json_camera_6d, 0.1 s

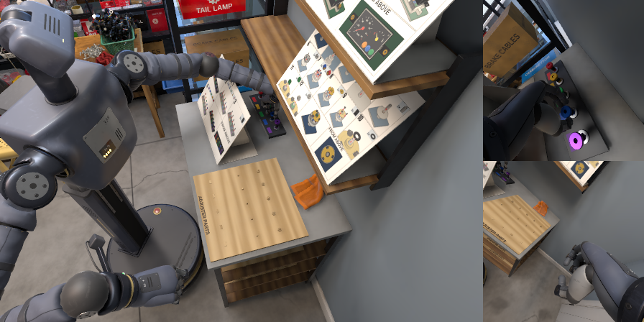R -173 294 689, 1 58 81, 93 -31 21, 11, tips 17 28 107, 17 66 108, 6 43 74, -10 40 66, -21 39 60. L 151 -230 1413, 6 68 73, 33 67 -66, 29, tips 15 -25 124, 24 -69 125, 6 -69 126, -10 -40 66, -21 -39 60. Base. Camera 1082, -1 -58 -81
{"right": {"position": [-0.173, 0.294, 0.689], "rotation": [-0.378, -0.753, 0.539, 0.926, -0.311, 0.215], "gripper": 0.011, "thumb": [0.017, 0.028, 0.107], "index": [0.017, 0.066, 0.108], "middle": [0.006, 0.043, 0.074], "ring": [-0.010, 0.040, 0.066], "little": [-0.021, 0.039, 0.060]}, "left": {"position": [0.151, -0.230, 1.413], "rotation": [0.941, -0.281, 0.189, 0.333, 0.673, -0.660], "gripper": 0.029, "thumb": [0.015, -0.025, 0.124], "index": [0.024, -0.069, 0.125], "middle": [0.006, -0.069, 0.126], "ring": [-0.010, -0.040, 0.066], "little": [-0.021, -0.039, 0.060]}, "base": [0.000, 0.000, 0.000]}

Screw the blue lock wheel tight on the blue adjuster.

{"right": {"position": [-0.172, 0.295, 0.689], "rotation": [-0.378, -0.753, 0.539, 0.926, -0.310, 0.215], "gripper": 0.012, "thumb": [0.017, 0.028, 0.107], "index": [0.017, 0.066, 0.108], "middle": [0.006, 0.043, 0.073], "ring": [-0.010, 0.040, 0.066], "little": [-0.021, 0.039, 0.059]}, "left": {"position": [0.151, -0.230, 1.413], "rotation": [0.947, -0.267, 0.179, 0.317, 0.678, -0.664], "gripper": 0.026, "thumb": [0.015, -0.027, 0.124], "index": [0.024, -0.067, 0.125], "middle": [0.007, -0.065, 0.125], "ring": [-0.010, -0.041, 0.066], "little": [-0.021, -0.039, 0.060]}, "base": [0.000, 0.000, 0.000]}
